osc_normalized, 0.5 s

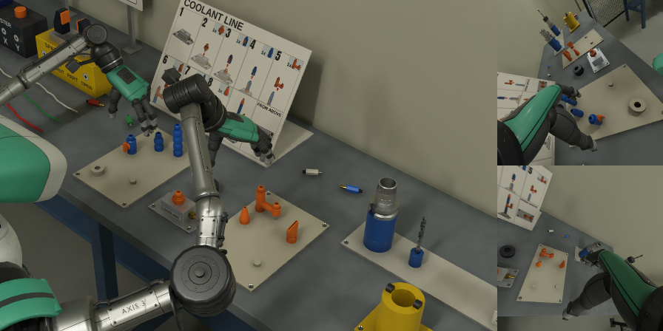R 558 -6 277, 0 0 -100, 100 0 0, 96, tips 15 -12 123, 21 106 124, 4 106 125, -13 107 122, -28 104 102. L 532 446 95, 0 0 -100, -46 89 1, 94, tips 15 8 124, 24 -101 125, 6 -101 125, -10 -40 66, -22 -40 59. Camera -70 -1083 1249, 41 67 -62, 86 -50 3

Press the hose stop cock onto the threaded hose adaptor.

[0.000, 0.000, 0.000, 0.000, 0.000, 0.000, -1.00, 0.000, 0.000, 0.000, 0.000, 0.000, 0.000, 0.000, 0.000, 0.000, 0.000, 0.000, 0.000, 0.000, 0.000, 0.000, -0.001, 0.001, -0.096, -0.008, -0.016, 0.014, -0.55, 0.001, -0.047, -0.003, -0.001, 0.050, -0.004, -0.001, 0.044, 0.000, 0.000, 0.000, 0.000, 0.000, 0.000, 0.000]
